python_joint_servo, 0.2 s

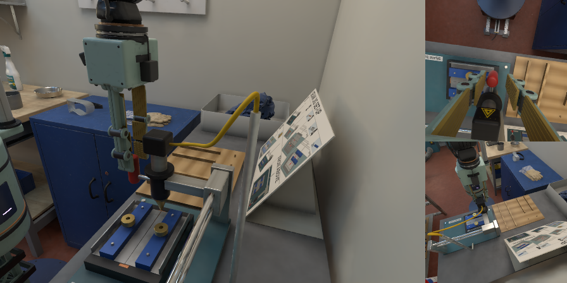R joints -5 20 123 -1 37 6, 609 43 163, 0 -1 -100, 0 100 -1, 48. Torso joints 155. Camera 899 -374 439, -23 87 -44, 96 28 5
arm.servo_j([-0.079, 0.342, 2.148, -0.015, 0.654, 0.096])
arm.gripper.move(0.048)
torso.move(0.155)

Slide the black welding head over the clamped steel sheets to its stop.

arm.servo_j([-0.074, 0.342, 2.147, -0.002, 0.655, 0.076])
arm.gripper.move(0.060)
